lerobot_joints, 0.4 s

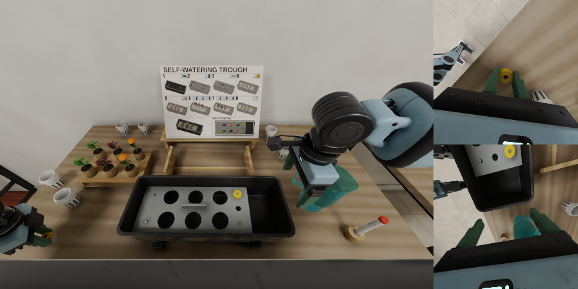R joints 113 52 -93 131 95 -89 -12, 350 -203 1041, 0 0 -100, 100 0 0, 99. L joints 107 99 -122 113 -103 63 -39, 273 534 855, 0 0 -100, 83 56 0, 28. Torso joints 484. Base. Head 0 46. Camera 137 0 1408, 70 0 -72, 0 -100 0
{"right_j1.pos": 112.5, "right_j2.pos": 52.4, "right_j3.pos": -93.1, "right_j4.pos": 130.6, "right_j5.pos": 94.8, "right_j6.pos": -89.1, "right_j7.pos": -12.1, "right_grip.pos": 90, "left_j1.pos": 107.2, "left_j2.pos": 99.0, "left_j3.pos": -121.6, "left_j4.pos": 112.9, "left_j5.pos": -103.0, "left_j6.pos": 62.7, "left_j7.pos": -38.7, "left_grip.pos": 25, "t1.pos": 484.0, "forward.pos": 0.0, "left.pos": 0.0, "turn_left.pos": 0.0, "pan.pos": 0.0, "tilt.pos": 45.8}

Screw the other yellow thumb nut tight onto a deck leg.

{"right_j1.pos": 112.5, "right_j2.pos": 52.4, "right_j3.pos": -93.1, "right_j4.pos": 130.6, "right_j5.pos": 94.8, "right_j6.pos": -89.1, "right_j7.pos": -12.1, "right_grip.pos": 90, "left_j1.pos": 109.6, "left_j2.pos": 104.0, "left_j3.pos": -112.1, "left_j4.pos": 117.8, "left_j5.pos": -99.8, "left_j6.pos": 74.3, "left_j7.pos": -23.9, "left_grip.pos": 0, "t1.pos": 484.0, "forward.pos": 0.0, "left.pos": -0.1, "turn_left.pos": 0.0, "pan.pos": 0.0, "tilt.pos": 45.8}
